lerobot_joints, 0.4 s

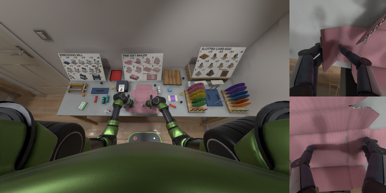R joints -18 -6 86 38 -64 92, 433 -55 17, 17 -2 -99, -1 -100 2, 125, tips 0 -72 146, 12 70 147, -12 70 146. L joints -4 -5 89 33 -83 89, 418 160 26, 0 13 -99, -2 -99 -13, 19, tips 0 15 145, 12 -25 147, -12 -17 147. Torso joints 747. Base. Head 0 64. Camera 92 0 951, 43 0 -90, 0 -100 0
{"right_j1.pos": -17.5, "right_j2.pos": -6.0, "right_j3.pos": 86.5, "right_j4.pos": 38.5, "right_j5.pos": -63.8, "right_j6.pos": 92.0, "right_grip.pos": 99, "right_thumb_x.pos": 0.0, "right_thumb_y.pos": -72.1, "right_thumb_z.pos": 145.5, "right_index_x.pos": 11.5, "right_index_y.pos": 70.3, "right_index_z.pos": 146.6, "right_middle_x.pos": -11.5, "right_middle_y.pos": 70.4, "right_middle_z.pos": 146.1, "left_j1.pos": -3.5, "left_j2.pos": -5.3, "left_j3.pos": 89.0, "left_j4.pos": 32.7, "left_j5.pos": -83.2, "left_j6.pos": 88.7, "left_grip.pos": 15, "left_thumb_x.pos": 0.0, "left_thumb_y.pos": 15.0, "left_thumb_z.pos": 145.5, "left_index_x.pos": 11.5, "left_index_y.pos": -25.1, "left_index_z.pos": 147.0, "left_middle_x.pos": -11.5, "left_middle_y.pos": -16.9, "left_middle_z.pos": 147.1, "t1.pos": 746.9, "forward.pos": 0.0, "left.pos": 0.0, "turn_left.pos": 0.0, "pan.pos": -0.1, "tilt.pos": 64.3}

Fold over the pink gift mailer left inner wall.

{"right_j1.pos": -17.2, "right_j2.pos": -6.1, "right_j3.pos": 85.3, "right_j4.pos": 39.6, "right_j5.pos": -62.9, "right_j6.pos": 90.5, "right_grip.pos": 87, "right_thumb_x.pos": 0.0, "right_thumb_y.pos": -67.1, "right_thumb_z.pos": 147.6, "right_index_x.pos": 11.5, "right_index_y.pos": 70.6, "right_index_z.pos": 146.5, "right_middle_x.pos": -11.5, "right_middle_y.pos": 55.4, "right_middle_z.pos": 151.0, "left_j1.pos": -11.7, "left_j2.pos": -4.4, "left_j3.pos": 89.0, "left_j4.pos": 21.8, "left_j5.pos": -81.1, "left_j6.pos": 98.1, "left_grip.pos": 3, "left_thumb_x.pos": 0.0, "left_thumb_y.pos": 9.3, "left_thumb_z.pos": 142.3, "left_index_x.pos": 11.5, "left_index_y.pos": -13.2, "left_index_z.pos": 144.8, "left_middle_x.pos": -11.5, "left_middle_y.pos": -12.3, "left_middle_z.pos": 144.6, "t1.pos": 746.3, "forward.pos": 0.0, "left.pos": 0.0, "turn_left.pos": 0.0, "pan.pos": 0.0, "tilt.pos": 64.3}
